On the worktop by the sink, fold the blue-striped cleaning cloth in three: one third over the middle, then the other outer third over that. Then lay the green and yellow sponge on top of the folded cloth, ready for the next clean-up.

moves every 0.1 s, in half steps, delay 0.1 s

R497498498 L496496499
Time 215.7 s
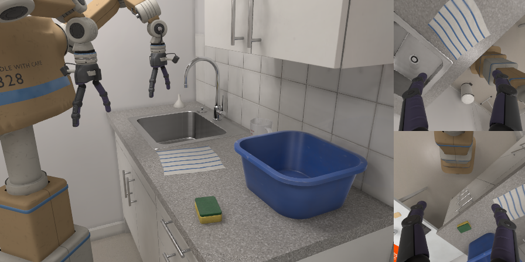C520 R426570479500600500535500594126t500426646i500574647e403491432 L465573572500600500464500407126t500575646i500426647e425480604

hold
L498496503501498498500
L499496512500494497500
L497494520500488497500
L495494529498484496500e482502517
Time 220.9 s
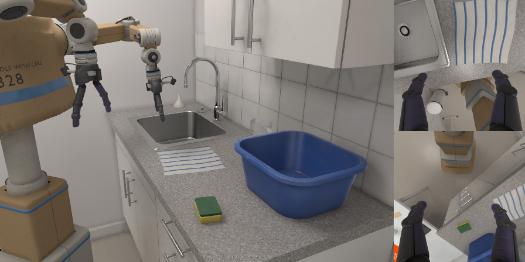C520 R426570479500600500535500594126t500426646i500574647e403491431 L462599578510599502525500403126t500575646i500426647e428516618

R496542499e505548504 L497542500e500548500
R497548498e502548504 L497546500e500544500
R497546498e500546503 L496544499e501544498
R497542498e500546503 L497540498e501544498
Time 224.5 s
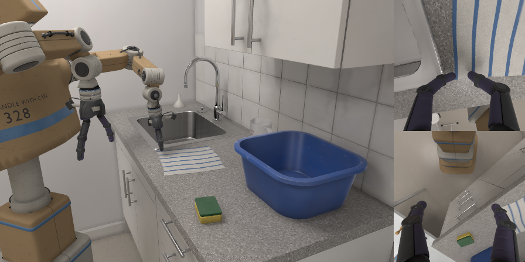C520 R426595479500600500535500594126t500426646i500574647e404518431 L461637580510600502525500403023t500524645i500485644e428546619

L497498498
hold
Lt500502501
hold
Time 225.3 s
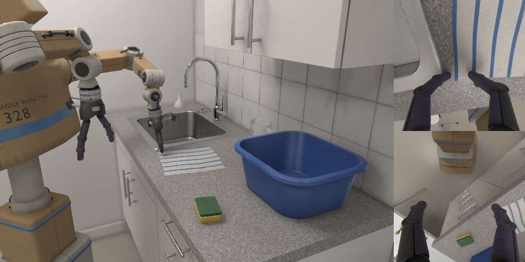C520 R425595479500600500535500594126t500426646i500574647e404518431 L461639580509600503525500403033t500525646i500476646e429546618

L498506499
L497504500
L497502498
L497502498
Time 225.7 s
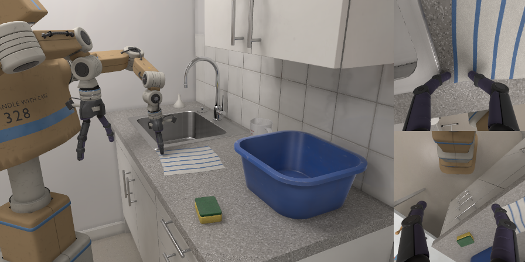C520 R425595479500600500535500594126t500426646i500574647e404518431 L461640580510600502525500403033t500525646i500476646e429547618

L496504499
hold
hold
L496502499
hold
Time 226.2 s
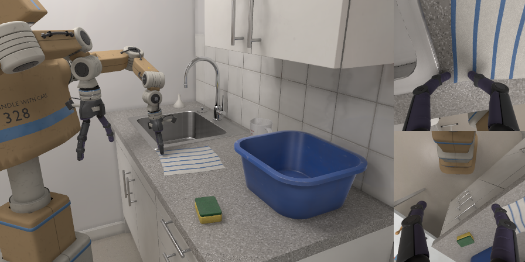C520 R425595479500600500535500594126t500426646i500574647e404518431 L461640580510599502525500403033t500525646i500475646e429547618

hold
Lt500496500i500504500
hold
Lt500496500
Lt500496500i500504500
Lt500496500i500504500
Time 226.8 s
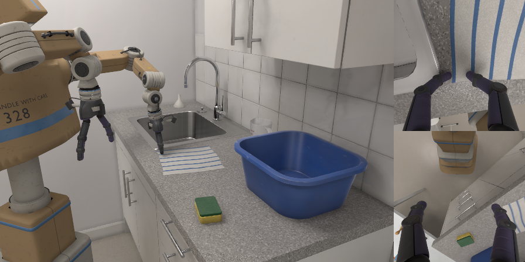C520 R425595479500600500535500594126t500426646i500574647e404518431 L461640580510599502525500403027t500521646i500478646e429547618

hold
Lt500496501i500504501
hold
Lt500496500i500504500
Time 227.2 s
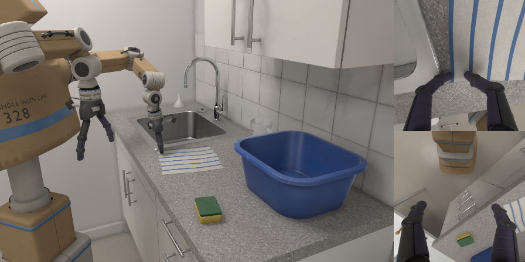C520 R425595479500600500535500594126t500426646i500574647e404518431 L461640580510599502525500403020t500516646i500480646e429547618

Lt500495500i500505500
Lt500495500i500506500
L497500498
Lt500496500i500505500
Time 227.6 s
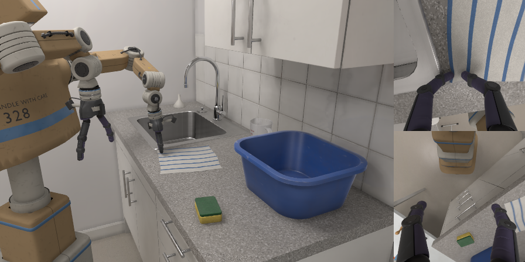C520 R425595479500600500535500594126t500426646i500574647e404518431 L461640580510600503525500403012t500511646i500482647e429547618

L497502498t500496500i500506500
Lt500496500i500506500
Lt500496501
Lt500496501i500506500
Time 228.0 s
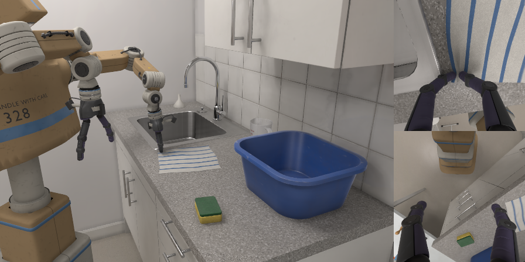C520 R425595479500600500535500594126t500426646i500574647e404518431 L461640580510600503525500403003t500506646i500487647e429547618

Lt500496500i500506500
Lt500496500i500506500
L497502500t500499499i500507499
Lt500498499i500504498
Lt500487493i500520490
L497500498t500476486i500533480
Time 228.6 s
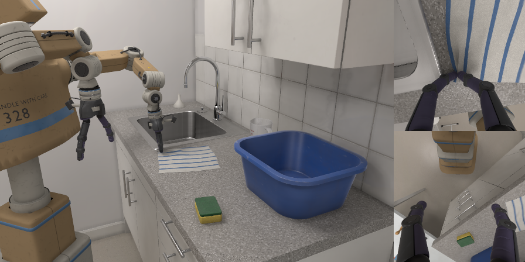C520 R425595479500600500535500594126t500426646i500574647e404518432 L461640580510600503525500403000t500504646i500489647e429547618

L497500498t500470481i500542471
hold
Lt500475483i500538473
L496500499
hold
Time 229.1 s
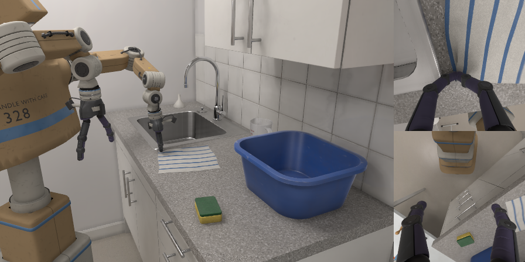C520 R425595479500600500535500594126t500426646i500574647e404518431 L461640580510600502525500403000t500500645i500492646e429547618

hold
L497492498
L496484495
L498474489
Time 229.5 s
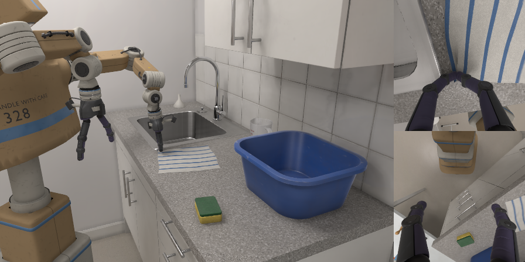C520 R426595479500600500535500594126t500426646i500574647e404518431 L461640579510600502525500403000t500500645i500491647e429547618

L499468484i500540472
L502470481500502500500
L501476483
L500482487
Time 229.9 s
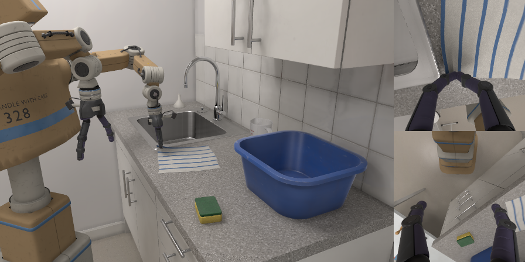C520 R425595479500600500535500594126t500426646i500574647e404518431 L461634576510600502524500403000t500500645i500491647e430545617

L500486490
hold
Lt500480485i500537475
Lt500487490i500529483
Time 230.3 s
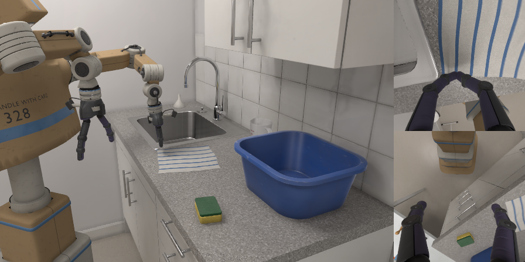C520 R426595479500600500535500594126t500426646i500574647e404518431 L462633575510600502524500403000t500500645i500491647e432545616

Lt500493494i500519490
L495496496t500496496i500513493
L498496483501502498500t500503498i500505496
L501492468500506497500t500517501i500489500
